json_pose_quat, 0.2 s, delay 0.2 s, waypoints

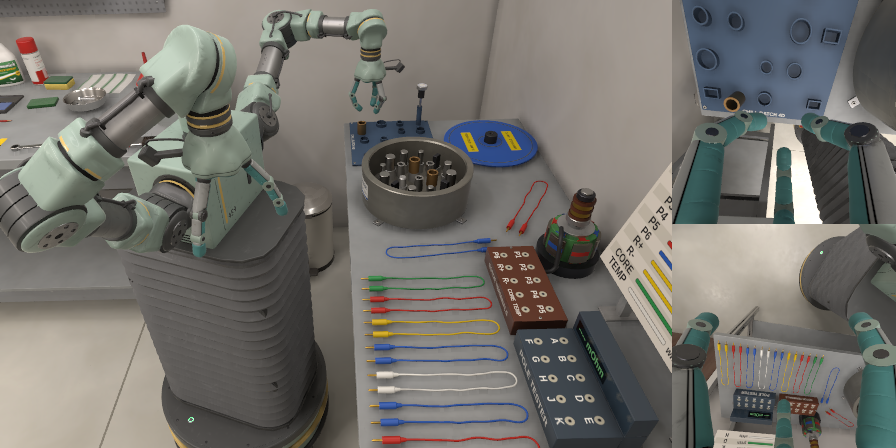R 289 -318 1233, 0 0 -100, 0 100 0, 142, tips 0 -82 147, 71 41 147, -71 41 147. L 253 557 1004, 0 -2 -100, 85 -53 1, 43, tips 0 30 146, 26 -15 146, -26 -15 146. Base. Camera 667 -841 1707, -28 73 -63, 94 34 -2
{"right": {"position": [0.289, -0.318, 1.233], "rotation": [0.002, -0.001, -1.000, -0.001], "gripper": 0.142, "thumb": [0.000, -0.082, 0.147], "index": [0.071, 0.041, 0.147], "middle": [-0.071, 0.041, 0.147]}, "left": {"position": [0.253, 0.557, 1.004], "rotation": [0.008, 0.875, 0.483, -0.003], "gripper": 0.043, "thumb": [0.000, 0.030, 0.146], "index": [0.026, -0.015, 0.146], "middle": [-0.026, -0.015, 0.146]}, "base": [0.000, 0.000, 0.000]}

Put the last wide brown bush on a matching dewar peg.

{"right": {"position": [0.290, -0.318, 1.233]}, "left": {"position": [0.209, 0.633, 0.980], "rotation": [0.002, 0.880, 0.475, -0.006]}, "base": [0.000, -0.001, 0.000]}
